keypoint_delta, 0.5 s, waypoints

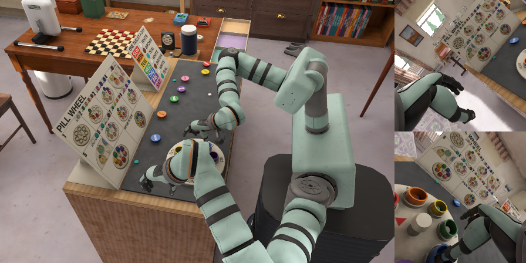R -2 825 764, -16 98 7, -90 -18 41, 50, tips 13 -4 105, 13 82 106, 6 36 62. L -90 672 444, 1 100 0, 96 -1 -29, 45, tips 13 -11 105, 18 -69 106, 3 -68 105. Camera 881, 1 72 70, 100 -1 0

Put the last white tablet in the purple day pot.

R500488500496499503505500499t500500500i500500500m500500500 L501500500504499498495499501t500501500i500500500m500500501
